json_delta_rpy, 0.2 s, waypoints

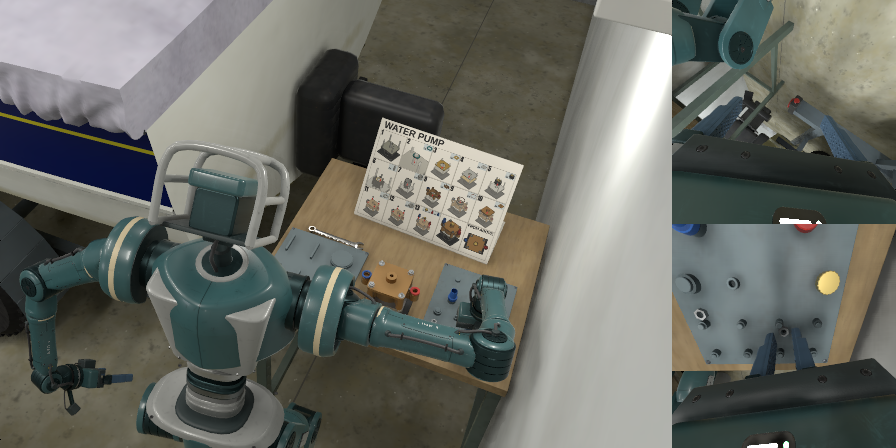R 310 -537 834, 0 0 -100, 11 -99 0, 23. L 82 390 557, 61 -46 -64, 18 87 -46, 110. Base. Camera -761 -391 2283, 67 15 -72, 27 -96 6

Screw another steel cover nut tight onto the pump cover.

{"right": {"position": {"x": 0.8, "y": -0.6, "z": -11.0}, "rotation": {"roll": -0.1, "pitch": -0.2, "yaw": -0.6}}, "left": {"position": {"x": 0.4, "y": 0.0, "z": -0.6}}, "base": {"forward": 0.1, "left": 0.5, "turn_left": 0.0}}
